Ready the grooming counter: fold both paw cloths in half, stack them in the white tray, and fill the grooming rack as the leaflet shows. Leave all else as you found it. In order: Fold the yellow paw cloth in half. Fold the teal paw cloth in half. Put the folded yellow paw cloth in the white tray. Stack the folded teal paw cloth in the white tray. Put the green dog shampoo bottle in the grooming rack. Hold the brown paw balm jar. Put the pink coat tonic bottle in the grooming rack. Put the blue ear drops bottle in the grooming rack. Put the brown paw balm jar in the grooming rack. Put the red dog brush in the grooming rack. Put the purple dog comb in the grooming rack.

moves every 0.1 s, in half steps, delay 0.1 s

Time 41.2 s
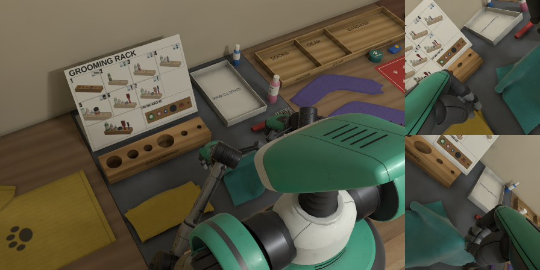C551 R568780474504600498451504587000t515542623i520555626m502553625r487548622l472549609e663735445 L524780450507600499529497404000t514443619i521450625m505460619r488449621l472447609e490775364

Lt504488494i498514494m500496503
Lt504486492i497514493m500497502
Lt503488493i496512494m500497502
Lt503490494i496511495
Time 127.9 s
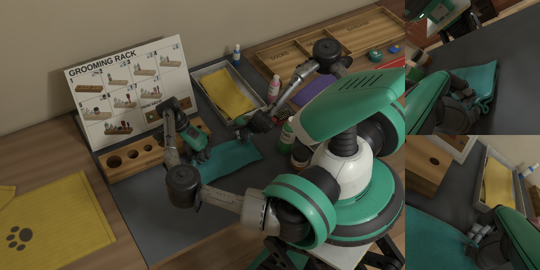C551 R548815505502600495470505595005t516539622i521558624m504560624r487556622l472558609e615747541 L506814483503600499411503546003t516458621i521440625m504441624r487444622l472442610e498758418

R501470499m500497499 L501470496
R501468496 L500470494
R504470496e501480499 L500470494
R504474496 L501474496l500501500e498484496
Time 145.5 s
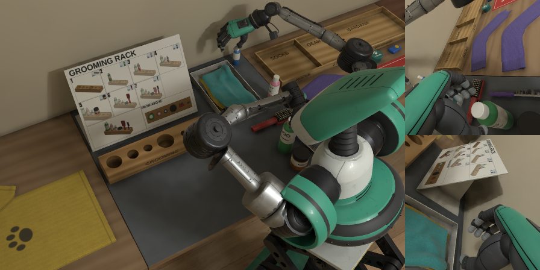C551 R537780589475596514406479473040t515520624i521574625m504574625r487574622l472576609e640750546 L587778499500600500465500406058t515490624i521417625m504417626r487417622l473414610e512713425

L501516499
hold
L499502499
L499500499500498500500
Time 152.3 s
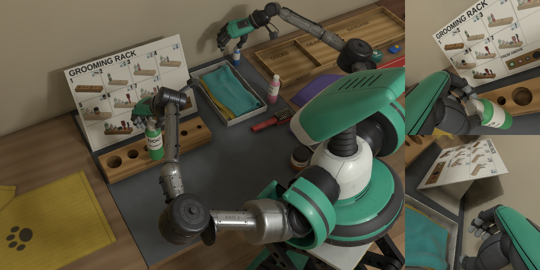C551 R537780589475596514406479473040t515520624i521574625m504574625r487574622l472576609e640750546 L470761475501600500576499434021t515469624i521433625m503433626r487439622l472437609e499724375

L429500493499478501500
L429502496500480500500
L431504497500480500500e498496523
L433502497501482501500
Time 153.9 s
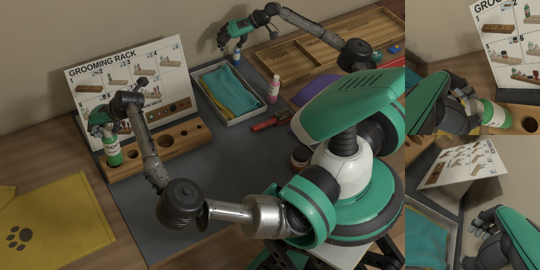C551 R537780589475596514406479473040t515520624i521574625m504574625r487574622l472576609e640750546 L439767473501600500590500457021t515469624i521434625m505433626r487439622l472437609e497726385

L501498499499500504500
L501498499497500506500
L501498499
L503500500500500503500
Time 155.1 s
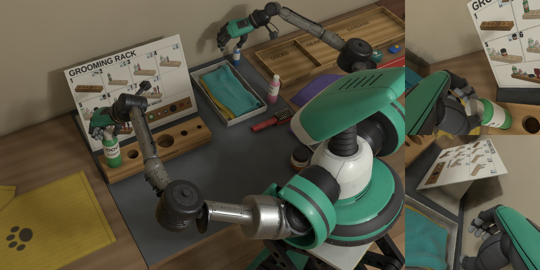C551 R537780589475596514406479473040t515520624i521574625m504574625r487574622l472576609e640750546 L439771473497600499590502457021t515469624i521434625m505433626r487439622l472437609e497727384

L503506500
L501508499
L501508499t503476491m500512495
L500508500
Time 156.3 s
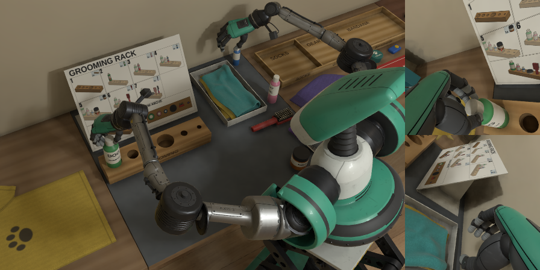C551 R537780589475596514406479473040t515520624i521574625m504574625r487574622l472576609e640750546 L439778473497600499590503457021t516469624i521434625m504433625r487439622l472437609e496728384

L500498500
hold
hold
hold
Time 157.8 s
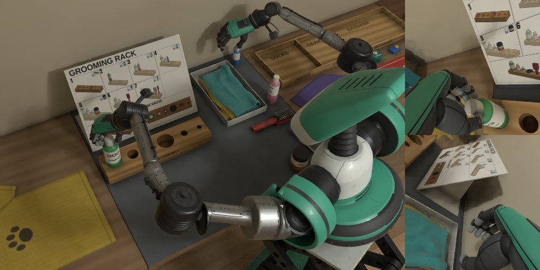C551 R537780589475596514406479473040t515520624i521574625m504574625r487574622l472576609e640750546 L440778473497600499590502457033t515475624i521428625m504427626r487433622l472430609e496728384

Li500499500m500499500
Lt500503500i500499500m500499500r500496500l500496500
L499496499t500506500i500497500m500497500r500494500l500494500
L499490499t500504500i500498500m500498500r500496500l500496500
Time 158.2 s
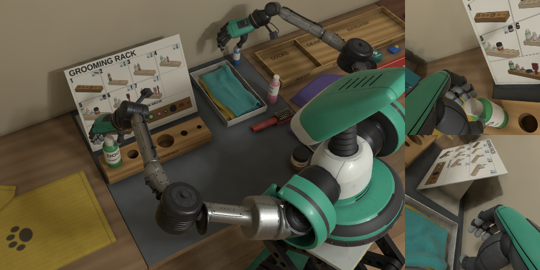C551 R537780589475596514406479473040t515520624i521574625m504574625r487574622l472576609e640750546 L440777473497600499590502457042t515481624i521425625m504424626r487425622l472423609e496728384

L500470500t500506500i500495500m500495500r500494500l500494500
L501454501t500503500i500498500m500498500r500497500l500498500
L503456500t500504500i500496500m500496500r500496500l500496500
L501470499
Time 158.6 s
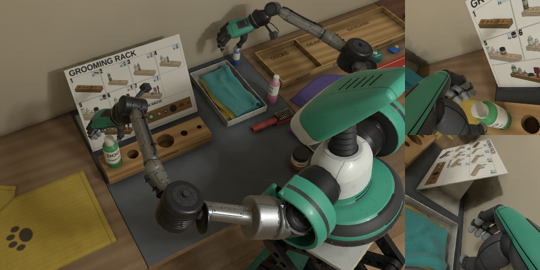C551 R537780589475596514406479473040t515520624i521574625m504574625r487574622l472576609e640750546 L440771474497600500590503457050t515486624i521421625m504420626r487420622l472418609e496727384

hold
L500494500
hold
hold
L508498500500504500500
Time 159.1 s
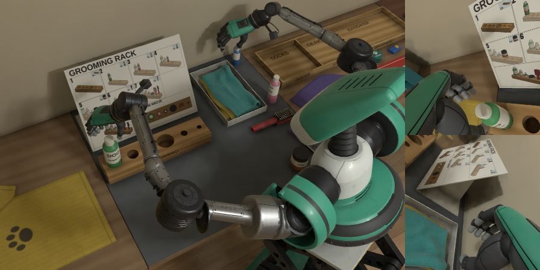C551 R537780589475596514406479473040t515520624i521574625m504574625r487574622l472576609e640750546 L440768473497600499590502457054t515487624i521419625m504418626r487418622l472416609e497726384

L518496498500506500500t500501500i500499500r500499500
L528492496500510500500
L538490498499516499500t500502500i500498500m500498500r500498500l500498500
L552488497500522497500e506494473
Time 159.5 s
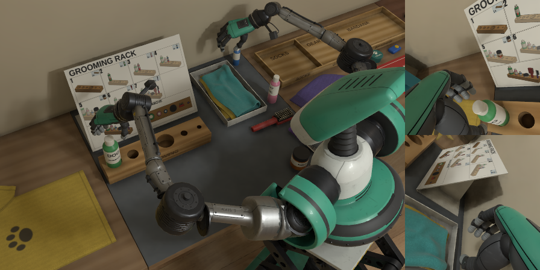C551 R537780589475596514406479473040t515520624i521574625m504574625r487574622l472576609e640750546 L445767473497600499587502451055t515488624i521418625m504418626r487417622l472415609e497726381

L564488497500524497500t500502500i500498500r500498500
L572488497500526497500m500499500
L575486500500528497500t500502500i500498500m500498500r500498500l501498500
L576490498500530497500t500502500
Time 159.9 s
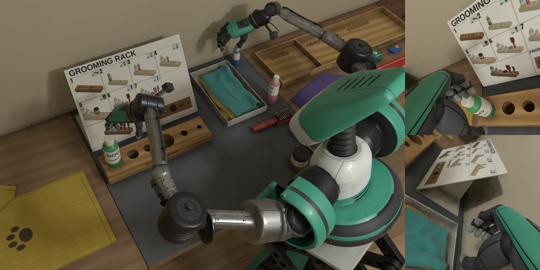C551 R537780589475596514406479473040t515520624i521574625m504574625r487574622l472576609e640751546 L459765473498600500577501436059t515490624i521416625m504416626r487415622l472413609e498726375

L575496500500528497500t500502500i500498500r501498500
L576500504500528497500t500502500m500498500l500499500
L576502504500528497500t500502500i500498500r500498500
L578502505499530499500l500499500e504498487
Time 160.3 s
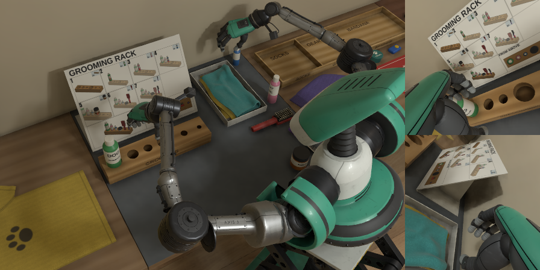C551 R537780589475596514406479473040t515520624i521574625m504574625r487574622l472576609e640751546 L473765474499600500564501423063t515492624i521414625m504414626r488414622l473411609e499727371

L578502505499530499500t500502500i500498500m500498500r500498500l500499500
L577502507500528500500
L574506507501528499500t500502500i500498500m500498500r500498500l500498499
L572506508500528497500
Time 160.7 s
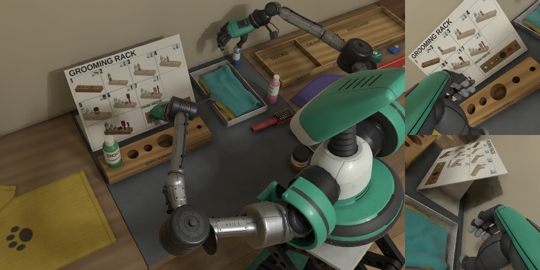C551 R538780589475596514406479473040t515520624i521574625m504574625r487574622l472576609e640751546 L490765476499600500545501411067t515494624i521412625m504412626r488412622l473410609e500728369

L572506508500528497500t500502500i500498500m500498500r500498500l500498499
L574506509500528500500l500499500
L575506508500528500500t500502500i499498500m500498500r500498500e500492508
L575508508500528500500l500499500
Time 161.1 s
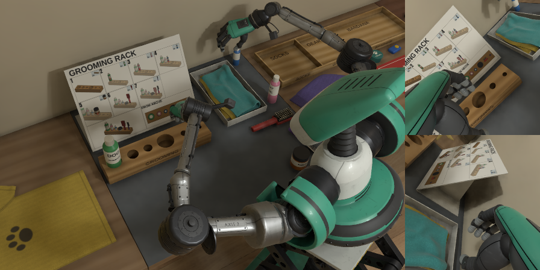C551 R537780589475596514406479473040t515520624i521574625m504574625r487574622l472576609e640751546 L505767478499600500527500404071t515496624i521410625m504410626r488410622l472408608e499727370

L574508509500528500500t500502500i500498500m500498500r500498500l500499499
L574510509500530497500
L577510509500530497500t500502500i500498500m501498500r500498500l500498499
L578512508500528500500e498490523
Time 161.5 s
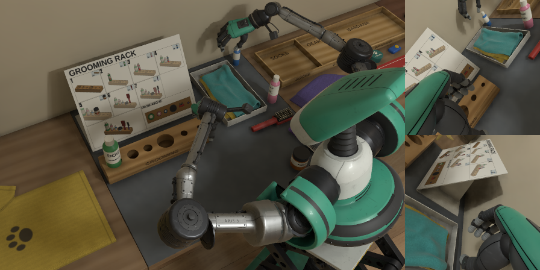C551 R537780589475596514406479473040t515520624i521574625m504574625r487574622l472576609e640751546 L518768480500600500509500400074t515497624i521408625m503408626r488408622l473410609e499726373

L578512508500528500500t500502500i500498500m500498500r500498500l499495498
L577510507501528499500t500502500
L576512504501528499500t500502500i500498500m500498500r500498500l499496498
L579514504500528500500i500499500e499488535
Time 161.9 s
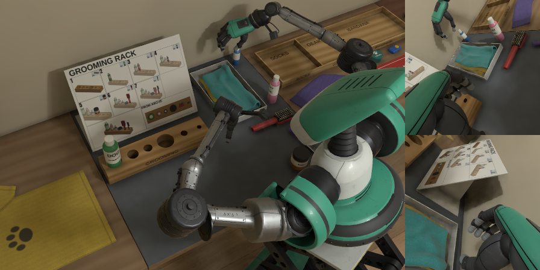C551 R538780589475596514406479473040t515520624i521574625m504574625r487574622l472576609e640751546 L534771481500600500489500401078t515499624i521406626m504407626r487406622l473408608e498725378

L581514505500528500500t500502500i500499500l499496498
L582514504500528500500
L579516501500528497500i500499500m500499500r500499500
L578518499500528497500e504492545
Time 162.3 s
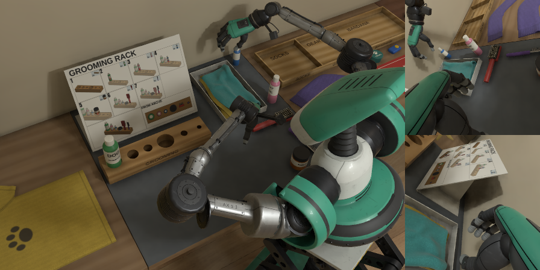C551 R538780589475596514406479473040t515520624i521574625m504574625r487574622l472576609e640751546 L553774483499600500467500406081t515502624i521405626m504405626r487405622l473407608e498722389

L578520499501528499500t500501500i500499500m500499500r500499500l500496498
L578520499500528500500
L578522499500528500500i500499500m500499500r500499500l499495498
L578526499500528500500
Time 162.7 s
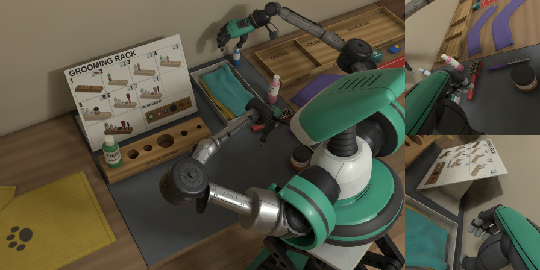C551 R537780589475596514406479473040t515520624i521574625m504574625r487574622l472576609e640751546 L568779483499600500449500414083t515503624i521404626m504404626r487404622l473406607e499721400

L578528497501528499500t500501500i500499500m500499500r500499500e514500563
L575530497501526499500m500499500l500498499
L573532495501524499500i500499500m500499500r500499500
L572540494500522500500e524502564
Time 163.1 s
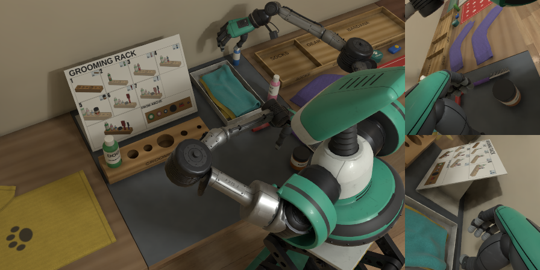C551 R538780588475596514406479473040t515520624i521574625m504574625r487574622l472576609e640750546 L584785483499600500434500425085t515504624i521403625m504403626r487403622l472403606e502721413

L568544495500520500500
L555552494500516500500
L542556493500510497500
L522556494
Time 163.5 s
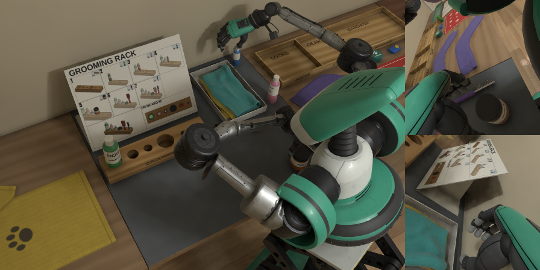C551 R538780589475596514406479473040t515520624i521574625m504574625r487574622l472576609e640750546 L596796482499600500425499433086t515504624i521403625m504403626r487402622l473404606e507723425

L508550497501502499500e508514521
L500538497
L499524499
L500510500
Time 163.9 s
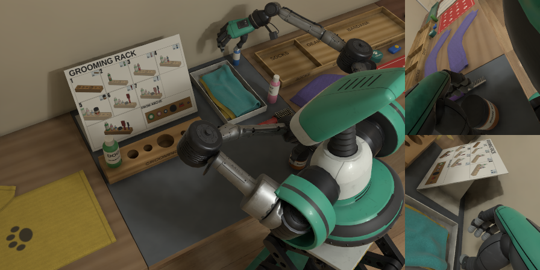C551 R537780589475596514406479473040t515520624i521574625m504574625r487574622l472576609e640751546 L597803481500600500425500434086t515504624i521403625m504403626r487402622l473404606e508725428

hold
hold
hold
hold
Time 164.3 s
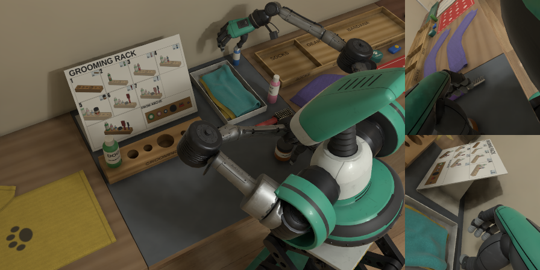C551 R538780589475596514406479473040t515520624i521574625m504574625r487574622l472576609e640751546 L597804482500600500425500434086t515504624i521403625m504403626r487402622l473404606e508726429

hold
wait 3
L497494500
L497490500
L497482500
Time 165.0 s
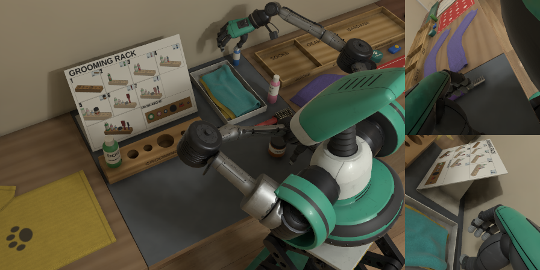C551 R537780589475596514406479473040t515520624i521574625m504574625r487574622l472576609e640751546 L596804482500600500425500434086t515504624i521403625m504403626r487402622l473404606e508725428

L496478502
L490472507
L483470512500498500500
L476474519500494500500
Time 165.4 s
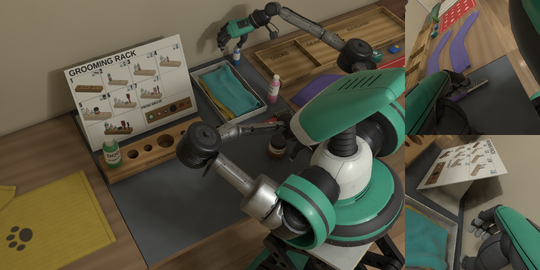C551 R538780589475596514406479473040t515520624i521574625m504574625r487574622l472576609e640751546 L595800482500600500425500434086t515504624i521403625m504403626r487402622l473404606e507724426

L472482523499490501500
L470488529499488501500e496494490
L468494528500488500500
L468498528500490500500
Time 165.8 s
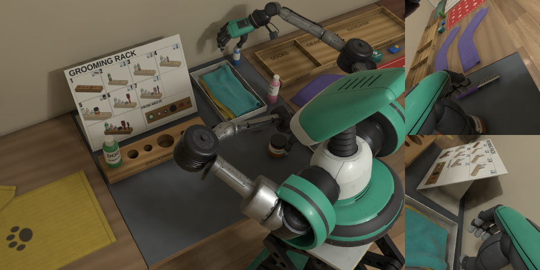C551 R537780589475596514406479473040t515520624i521574625m504574625r487574622l472576609e640749546 L589795488500600500430500429086t515504624i521403625m504403626r487402622l473404606e506723423

L468506525499492499500
L465506528500492500500
L467510526500492500500
L476518519e499504501
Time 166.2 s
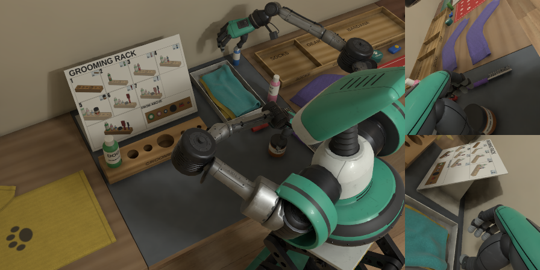C551 R537780589475596514406479473040t515520624i521574625m504574625r487574622l472576609e640750546 L582796493500600500434500425086t515504624i521403625m504403626r487402622l473404606e504726422

L486528512500496500500
L493530507501498501500
L497526503
L499520499
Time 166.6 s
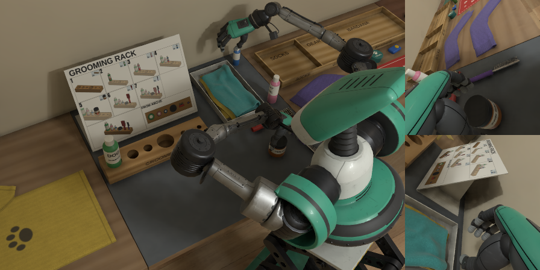C551 R537780589475596514406479473040t515520624i521574625m504574625r487574622l472576609e640750546 L579802495500600500436500423086t515504624i521403625m504403626r487402622l473404606e504728423

L500514497
hold
hold
hold
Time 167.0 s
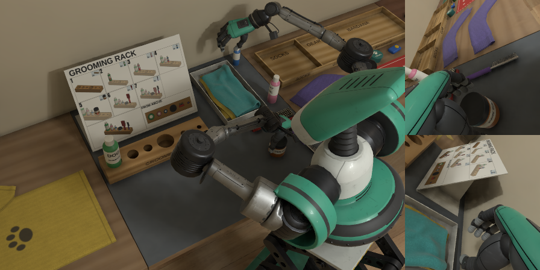C551 R537780589475596514406479473040t515520624i521574625m504574625r487574622l472576609e640750546 L579804495500600500436500423086t515504624i521403625m504403626r487402622l473404606e504728423

Lt500494500i500505500m500505500r500505500l500505502
Li500511500m500511500r500510500
Lt500494500m500510500r500510500l500505502
Lt500494500i500504500m500505500r500504500l500503501
Lr500502500
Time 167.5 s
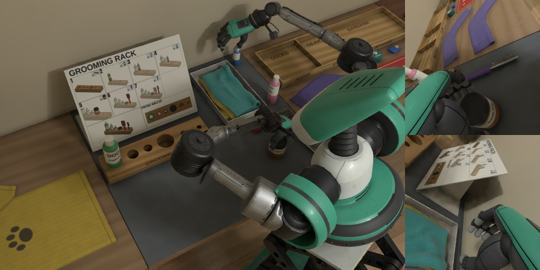C551 R537780589475596514406479473040t515520624i521574625m504574625r487574622l472576609e640750546 L579804495500600500436500423071t515498624i521412626m504412626r487411622l473410609e504728423

Lt501488500i500505500m500502499
L500500500t500497500i500501500m500501500
Lt501490500i500506500m500503500
Lt500499500i500502500r500502500l500501500
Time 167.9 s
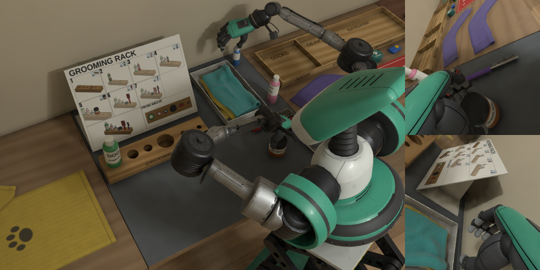C551 R537780589475596514406479473040t515520624i521574625m504574625r487574622l472576609e640750546 L579804495500600500436500423059t515489624i521415626m504414625r487413622l473412609e504728423

Lt500496500i500504500m500505500r500505500l500504500
Lt500497500i500505500m500505500
Lm500501500r500505500l499504500
Li500501500m500501500r500506500l499505500
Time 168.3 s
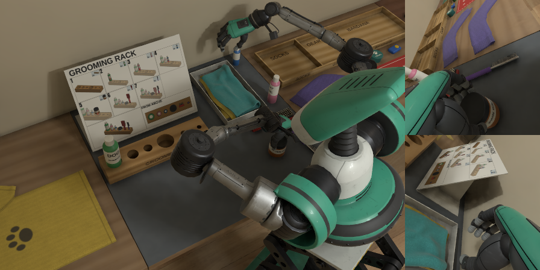C551 R538780589475596514406479473040t515520624i521574625m504574625r487574622l472576609e640750546 L579804495500600500436500423053t515486624i521419626m504418626r487417622l473416609e504728423

Lt500487498i500505499m500503499
Lt501478496i500511499m500507499
Lt502475495i499513498m500508498
Lt502475495i499515498m500510498l500501500
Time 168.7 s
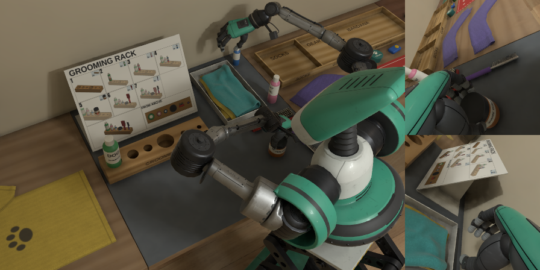C551 R537780589475596514406479473040t515520624i521574625m504574625r487574622l472576609e640750546 L579804495500600500436500423051t515484624i521419625m504417625r487422622l472420610e504728423

R501498499500502500500 L500496500r500502500l500503500
R504496496499504499500 L500492500i500516498
R510492493497506500500r500501500l500501500 L500486500
R514490488494510500500 L501480499
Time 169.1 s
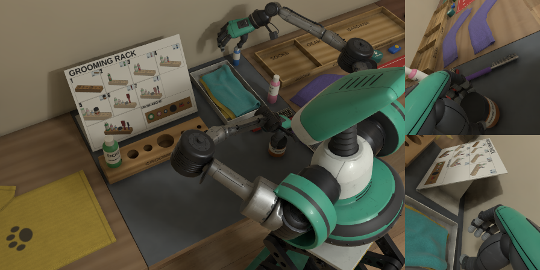C551 R538780588476596514405480475040t515520624i521574625m504574625r487574622l472576609e642750546 L579804495500600500436500423050t516483624i521419625m504417625r487424622l472423610e504728423

R518488487493514499500t500499500i500501500m500501500 L500474497
R522488482493516496500 L497470497
R526488478493520496500r500501500l500501500 L494470497
R531492477493522496500t501499500 L493474496
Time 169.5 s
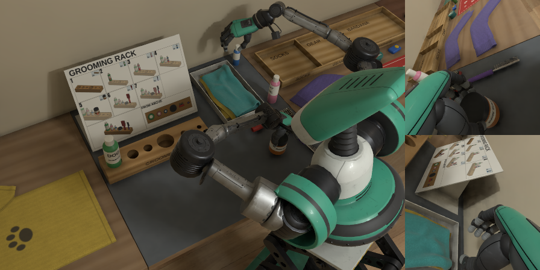C551 R542777585478597512403480485041t514519624i521575625m504575626r487575622l472577609e648749545 L579798495500600500436500423050t516483624i521419625m504418625r487424622l472423610e503726421

R533494477491522497500i500501500m500501500 L487478493500498500500
R535496478493522496500 L481480491500494500500
R536498476493522496500t500499500i500501500r500501500l500501500 L476482488500490500500e492488470
R538498475493522496500 L471484484500488500500
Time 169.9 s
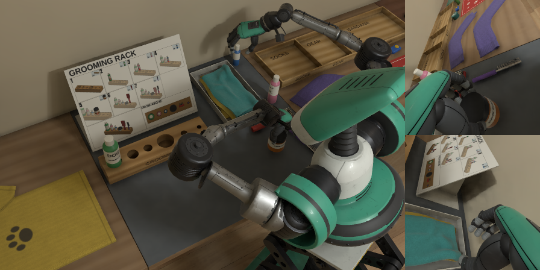C551 R549776581482598510402482502043t515518624i521576625m504576626r487576622l472578609e658748544 L576794493500600500438500422050t516483624i521419625m504418625r487424622l472423610e502725416

R540496475493522496500t500499500i500501500m500501500 L466484481500486500500
R539494476494522494500t500499500 L460484478500486500500
R539496476493522493500t500499500r500501500l500501500 L454486479500484500500e489492448
R540498475493522493500t500499500e535494486 L451488479500482500500
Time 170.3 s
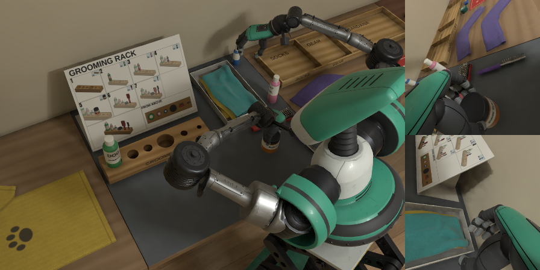C551 R557776576487599508403486518044t515517624i521577625m504577626r487577622l472579609e666747541 L568791489500600500446500416050t516483624i521419625m504418625r487424622l472423610e499724406

R540498475493522496500t500499500i500501500m500501500 L448490476500480500500
R540496475494522497500t500499500 L446488473499478501500
R539500474494522494500t500499500i500501500r500501500l500501500 L443490470497478500500
R535498475494522494500t500499500 L440490470500478500500
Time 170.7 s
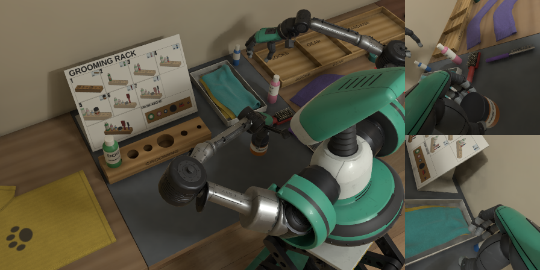C551 R565776572490599506406489532046t515517624i521577625m504578626r487578622l472580610e672747539 L559790485500600500457501410050t516483624i521419625m504418625r487424622l472423610e498723397

R529498478496520496500t500499500i500501500m500501500 L438490472500478500500
R526500478496520496500 L438492472499478501500e500508436
R525500480496518496500 L438492472499480501500
R521500481497518497500 L438492469500480500500
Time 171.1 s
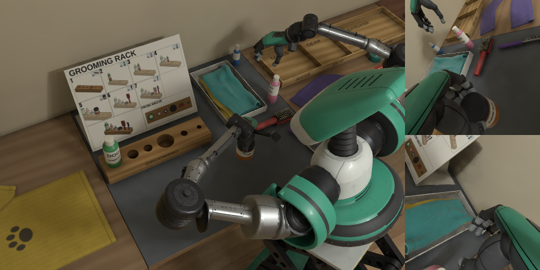C551 R571776567494600504412493546048t515516624i521578625m504578626r487578622l472580610e677747536 L547788479501600500472500404050t516483624i522419625m504418625r487424622l472423610e497726383

R519502483497516497500t500499500r500501500l501501500 L438494469500480500500
R515504481497516497500 L438494469499480501500
R515506484498514496500 L438494472499480501500e510518443
R515506484497514497500 L438494472500480500500
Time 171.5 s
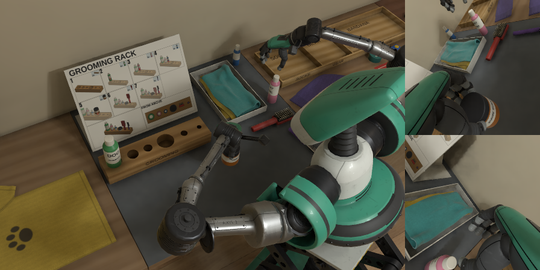C551 R576777563496600502419496558048t515515624i521578625m504579626r487579622l473581610e680747534 L533787472500600500487500401050t516483624i522419625m504418625r487424622l472423610e499732367

R514506486497512497500i500501500 L437494473500482500500
R511506486497512497500 L437494470499482501500
R510508490498510496500 L437494470499480501500
R510508490499510499500 L440496470499480501500
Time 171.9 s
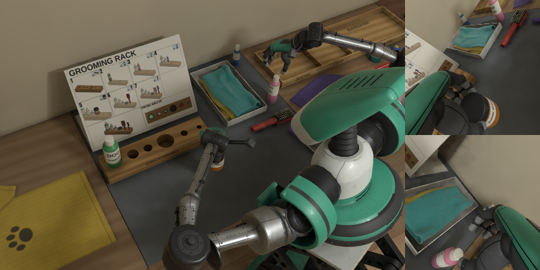C551 R579778560498600501424498565049t515515624i521579625m504579626r487579622l473581610e681747533 L520786466500600500501500400050t516483624i522419625m504418625r487424622l472423610e502737357

R508506491499508499500 L447498474500484500500
R506504494499506499500 L457498478500486500500
R503504497500504497500m500501500l500501500 L467498482500490500500
R503504497 L476498488499492501500
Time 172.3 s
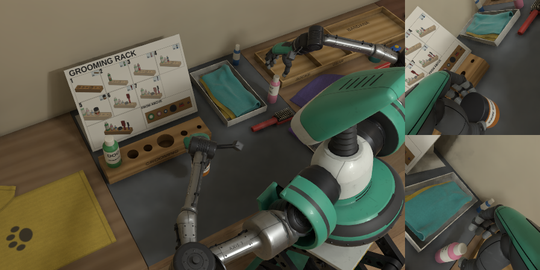C551 R580779558500600500428500569049t515515624i521579625m504579626r487579622l473581610e682747533 L510786460501600500512500401050t516483624i522419625m504418625r487424622l472423610e505741351

R500502497500502500500 L487498493
R501500499 L494498497
hold
Lt501475494i499515498
